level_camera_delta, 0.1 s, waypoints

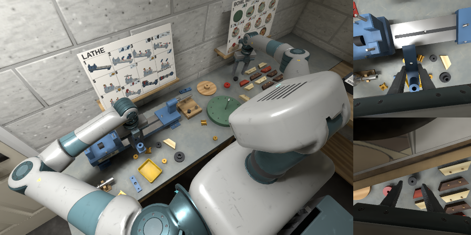R 441 857 989, -1 100 -1, 99 1 16, 59. L -176 787 406, 0 100 -1, 82 0 57, 36. Base. Camera 926, 1 82 58, 100 -1 0

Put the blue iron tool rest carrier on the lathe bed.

R499500499500501500500 L505508572501498500490 B500500500
